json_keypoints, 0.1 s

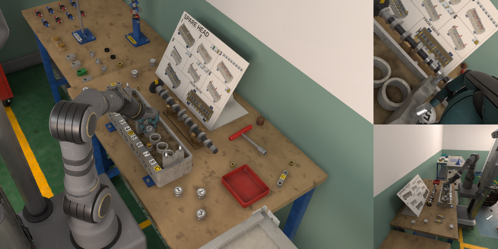R 372 227 114, 0 0 -100, 100 0 0, 19, tips 13 17 105, 13 59 106, 6 38 53. Base. Camera -53 -627 1101, 39 58 -72, 84 -55 2
{"arm": {"points": [372.0, 227.3, 234.1, 352.7, 227.4, 114.1, 391.5, 227.3, 114.1], "thumb": [13.4, 16.9, 104.9], "index": [13.4, 58.6, 105.6], "middle": [5.7, 38.0, 52.7]}, "base": [0.0, 0.0, 0.000]}

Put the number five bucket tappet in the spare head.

{"arm": {"points": [372.2, 227.4, 234.1, 349.4, 227.5, 114.1, 395.1, 227.4, 114.1], "thumb": [13.4, 9.9, 104.9], "index": [13.4, 66.6, 105.7], "middle": [5.7, 37.0, 56.7]}, "base": [0.1, -0.2, 0.000]}
